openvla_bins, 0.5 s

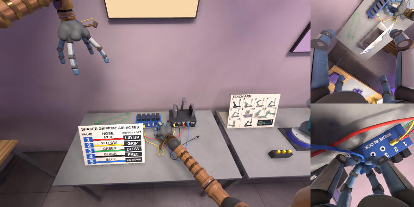R 34 189 1101, -32 -27 91, -33 -86 -38, 13, tips 0 -19 179, 17 5 178, 0 14 177, -13 -1 177. L -361 -221 666, 0 72 69, 100 -2 3, 195, tips 0 110 179, 110 0 179, 0 -110 179, -110 0 179. Base. Camera 962, 0 -72 -70

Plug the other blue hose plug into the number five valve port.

127 130 127 128 128 128 18 128 128 128 128 128 128 128 128 128 128 128 128 128 128 128 128 128 128 255 128 128 128 128 128 128 128 128 128 128 128 128 128 128 128
